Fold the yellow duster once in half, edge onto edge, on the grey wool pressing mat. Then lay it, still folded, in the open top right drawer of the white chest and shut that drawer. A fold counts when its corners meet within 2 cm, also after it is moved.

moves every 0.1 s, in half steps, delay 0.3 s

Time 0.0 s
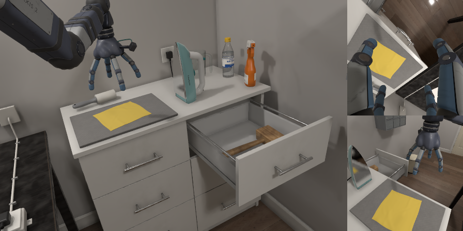C527 R442575467500600500411500455150t500414647i586500647m500586647r414500647e433532404

hold
Ri503500499r497500499
Ri511500495r489500495
Ri517500491r483500491
Ri521500487r479500487
Ri516500489r484500489
Ri511500492r489500492
Ri507500495r493500495
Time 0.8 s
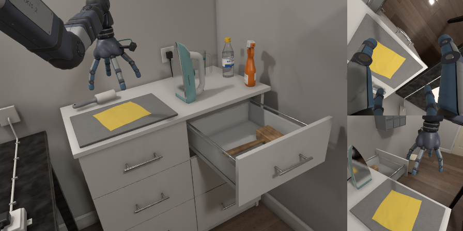C527 R442575467500600500411500455150t500414647i598500641m500586647r402500641e433532404

Ri505500496r495500496
hold
R500502497503506500500t500504500m500496500
R499506493509514498500t500507500m500493500
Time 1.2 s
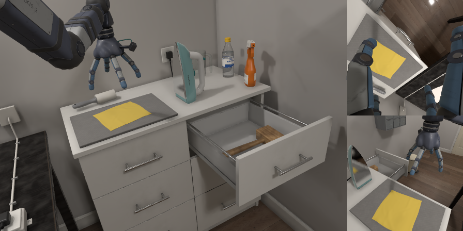C527 R442575467500600500411500455150t500414647i614500629m500586647r386500629e433532404

R499512486514522499500t500510500m500491500
R497514484517526499500t500510500m500490500
R497516484514530501500t500509500m500490500
R497518484507532502500t500507500m500489500
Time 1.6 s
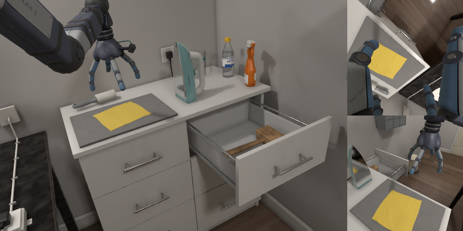C527 R441576466501600506407503463141t500421647i612500632m500578647r388500632e432536400

R497518484501534504500t500505500m500489500
R497518484498534504500t500505500m500489500
R498518481497536505500t500506500m500489500
R498518481497536505500t500507500m500489500
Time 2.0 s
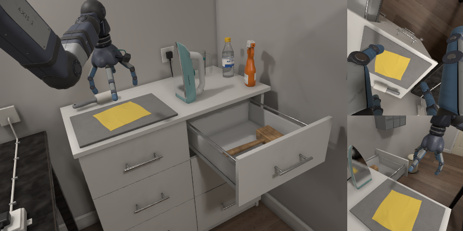C527 R441580463502599512401504483120t500431647i612500632m500567647r388500632e431541394

R497518484495536504500t500508500m500489500
R497518484495534504500t500508500m500489500
R499516486497532503500t500508500m500488500
R499514486497528503500t500508500m500488500
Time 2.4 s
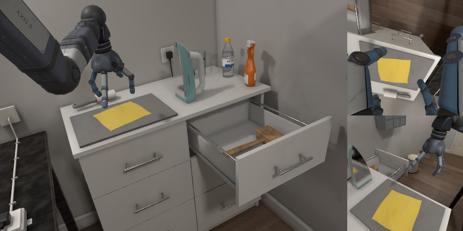C527 R440584459501600509401500514097t500440647i612500632m500552647r388500632e431543391

R498512488497524503500t500508500m500488500
R498510491497518503500t500509500m500488500
R499506496498510501500t500510500m500488500
R500502497t500510499m500488499
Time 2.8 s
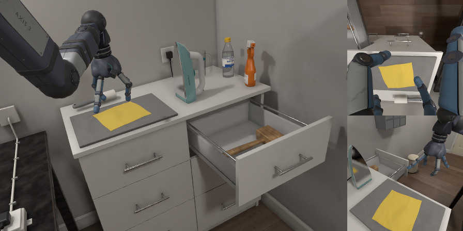C527 R440587456501600506406499535073t500450647i612500632m500539647r388500632e431545389

Rt500511499
R500500500t500511500m500494500
Rt500511500m500495500
Rt500511500
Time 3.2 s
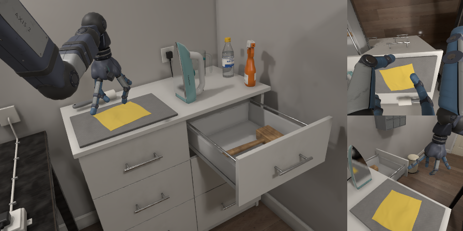C527 R440588455500600505408498539050t500461647i612500632m500526647r388500632e431545388

Rt500508500
Rt500509496i501500499m500484493r499500499
Rt500501500i503500497m500499500r497500497
R500502500t500501501
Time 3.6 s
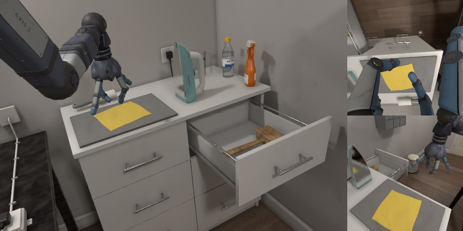C527 R440588455500600505408498539030t500475647i612500632m500521647r388500632e431545388

R500514500t500507498i502500498m500492496r498500498e501514502
R500532500t500501500i504500496m500504501r496500496e501532502
R500546500t500499501i504500496r496500496e500544500
R500550500i504500496r496500496e500544500
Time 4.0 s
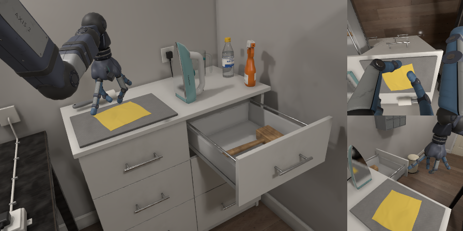C527 R440589455500600506408498539019t500481646i611500633m500516645r389500633e431546388

R500548500e499542498
R500538500e500540500
R500522500500502500500e500532503
Ri504500496r496500496
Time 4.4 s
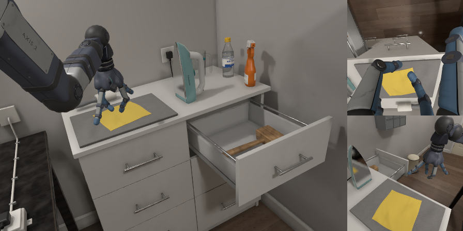C527 R440598455500600505408498539024t500480647i610500633m500519646r390500633e431553388

R500500500
hold
Ri506500494
Rr496500496
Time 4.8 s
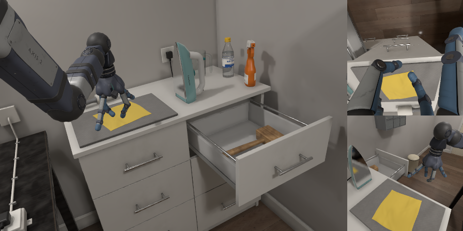C527 R440602455500600505408498540025t500480647i610500633m500520646r390500633e431560388

B500498502
Ri504500496 B501491507
B502480514
Rr496500496 B502469521
B503460528
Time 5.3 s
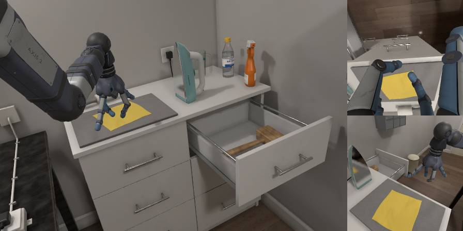C527 R440603455500600505408498539025t500480647i611500632m500520646r390500634e431559389

B504452535
Ri504500496 B506445540
Rr496500497 B506439544
B507435547
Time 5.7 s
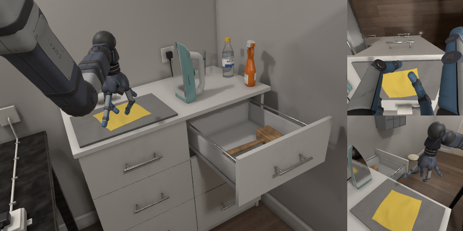C527 R443603462500600505406498534025t500480647i611500633m500520646r391500634e438559395

B507433549
Ri504500496r496500496 B508432549
B507432549
Rr496500497 B507435547
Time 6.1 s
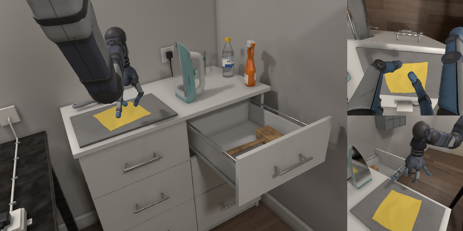C527 R450603480500600505402499520025t500480647i610500633m500520646r389500632e456559416

Rr497500498 B506439544
Ri504500496r497500497 B506445540
B505452535
Ri506500494r498500498 B504460529
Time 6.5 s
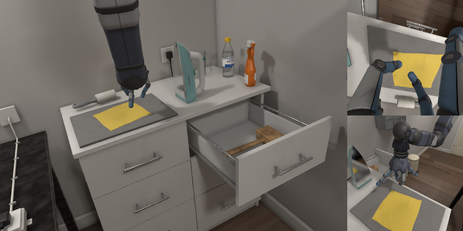C527 R454602499499600505400499505025t500480647i610500633m500520646r387500631e469559436

B502469522
B501479515
Ri504500496 B501489508
hold
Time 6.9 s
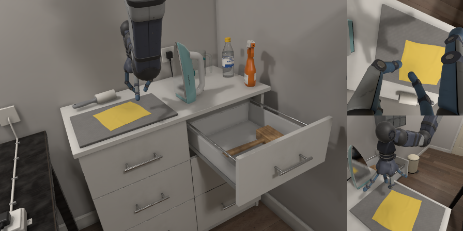C527 R455602512498600505400498495025t500480647i610500633m500520646r388500631e476559449

hold
hold
hold
R500502497500502500500i504500496
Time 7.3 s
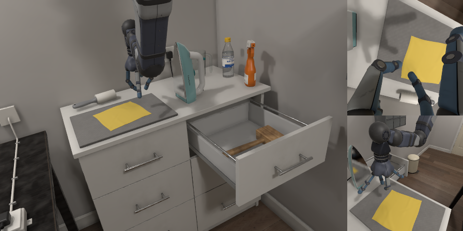C527 R454602515498600505400498493025t500480647i611500633m500520646r387500631e477559451

R504518483496508498500
R509536467493516498500
R513550456493520498500
R513552456494522499500i504500496
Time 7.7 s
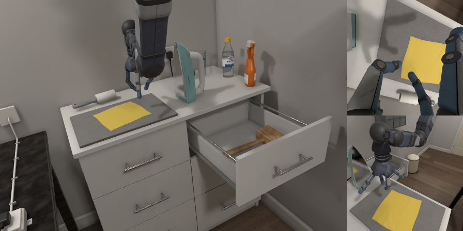C527 R455604514499600504400499496025t500480647i610500633m500520646r387500630e477560450

R511546463497518500500
R508534472500514500500
R504518486
R502506496i504500496
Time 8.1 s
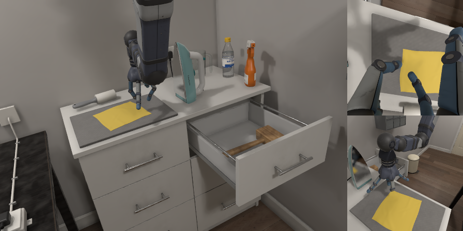C527 R457613506500600500400500510025t500480647i610500633m500520646r387500630e479563445

Ri506500494
hold
R500502500
R500518497i504500496
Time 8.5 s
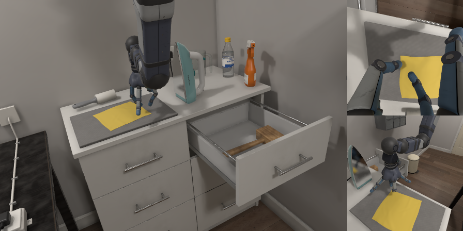C527 R458617503500600500401500514025t500480647i610500633m500520646r387500630e480565440

R501536494500502500500
R501540494
R500534497500502500500
R499526498
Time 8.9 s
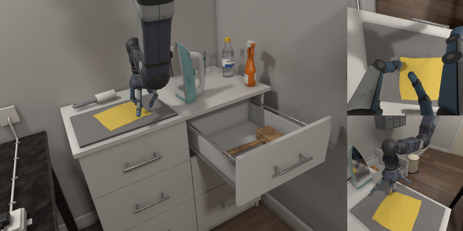C527 R458619502500600500401500514025t500480647i611500632m500520646r387500630e480566440

R499518498i504500496
R500510500
hold
hold
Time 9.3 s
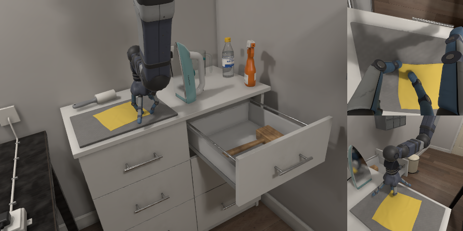C527 R458626502500600500401500515025t500480647i610500633m500520646r387500630e481566439

R497506500t500503501m500498501r499500499
R494506499t500504501m500496501
R490506500t500505500
R489506499t500506499m499495500
R489506499t500506499m499495500
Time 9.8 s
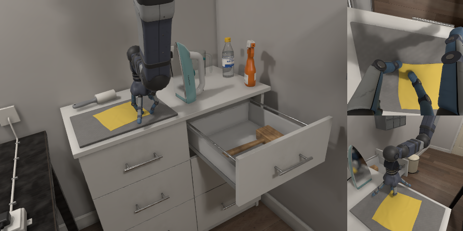C527 R458626502500600500401500515022t500481647i610500633m501518647r387500631e481566439

R490506500t500505500m499496501
Rt500505500m500496501
Rt500505500m499496501
Rt500505500m499496500
